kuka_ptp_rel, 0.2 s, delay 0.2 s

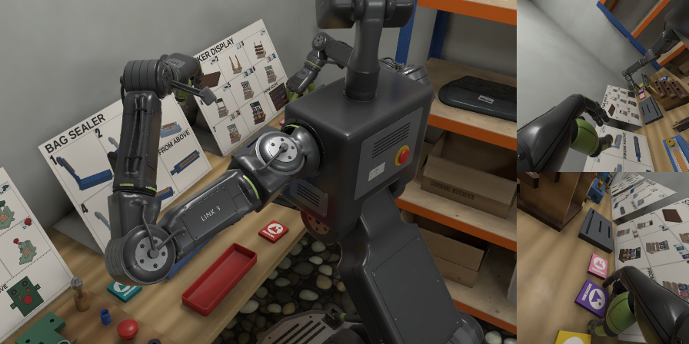R joints 56 43 -39 46 92 -94 -94, 527 -380 14, 0 0 -100, 5 100 0, 45, tips 15 6 124, 15 87 125, 6 43 74, -10 40 66, -21 39 59. L joints 118 99 -67 132 134 -64 -18, 280 236 394, 37 -31 -88, -40 80 -45, 22, tips 15 -28 124, 24 -65 126, 6 -65 125, -10 -40 66, -21 -39 60. Torso joints 380. Base. Camera -557 805 946, 59 -54 -60, -67 -74 0

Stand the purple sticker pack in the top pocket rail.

R: GRIP(26.9)
R: SET_thumb({thumb_x 0.0, thumb_y 9.6, thumb_z 0.0})
R: SET_index({index_x 0.0, index_y -9.3, index_z 0.0})
L: GRIP(22.2)
